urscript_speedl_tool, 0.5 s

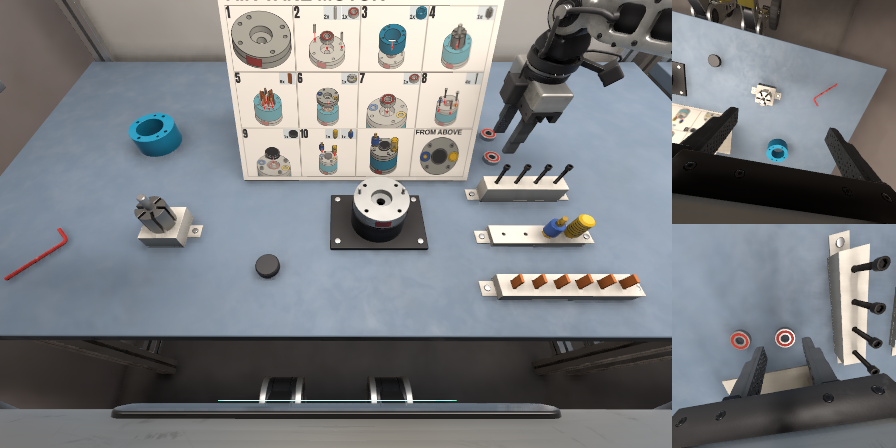R 313 377 433, 0 100 0, 0 0 -100, 45. L -331 133 214, 0 100 0, -100 0 0, 110. Base. Head 0 57. Camera 436, 0 84 54, 100 0 0

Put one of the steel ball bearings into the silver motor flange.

speedl(in_tool([-0.002, 0.000, 0.015, 0.00, 0.00, 0.00]), a=5) # right
rq_move(150) # right
speedl(in_tool([0.000, 0.000, 0.000, 0.00, 0.00, 0.00]), a=5) # left
rq_move(0) # left
set_base([0.000, 0.000, 0.000])
set_head([0.00, 0.00])
